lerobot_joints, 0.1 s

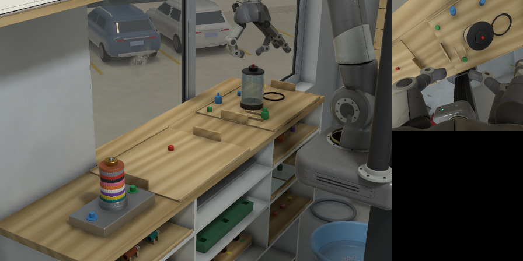R joints 6 10 -21 99 -20 85 65, 507 -199 218, 0 1 -100, -47 -88 -1, 46, tips 0 -36 158, 30 124 157, 0 33 160, -30 125 157. Torso joints 664. Base. Camera -487 1555 812, 52 -76 -39, -82 -57 1
{"j1.pos": 5.8, "j2.pos": 10.5, "j3.pos": -21.0, "j4.pos": 98.8, "j5.pos": -20.3, "j6.pos": 85.1, "j7.pos": 65.3, "grip.pos": 30, "thumb_x.pos": 0.0, "thumb_y.pos": -35.5, "thumb_z.pos": 158.1, "index_x.pos": 30.3, "index_y.pos": 124.4, "index_z.pos": 156.9, "middle_x.pos": 0.0, "middle_y.pos": 33.3, "middle_z.pos": 160.1, "ring_x.pos": -30.3, "ring_y.pos": 124.6, "ring_z.pos": 156.9, "t1.pos": 663.6, "forward.pos": 0.0, "left.pos": 0.0, "turn_left.pos": 0.0}

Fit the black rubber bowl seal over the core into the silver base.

{"j1.pos": 8.4, "j2.pos": 13.7, "j3.pos": -23.4, "j4.pos": 95.2, "j5.pos": -19.1, "j6.pos": 85.8, "j7.pos": 68.6, "grip.pos": 30, "thumb_x.pos": 0.0, "thumb_y.pos": -36.0, "thumb_z.pos": 158.2, "index_x.pos": 30.3, "index_y.pos": 124.0, "index_z.pos": 157.2, "middle_x.pos": 0.0, "middle_y.pos": 33.4, "middle_z.pos": 160.0, "ring_x.pos": -30.3, "ring_y.pos": 124.7, "ring_z.pos": 156.8, "t1.pos": 663.6, "forward.pos": 0.0, "left.pos": 0.0, "turn_left.pos": 0.0}
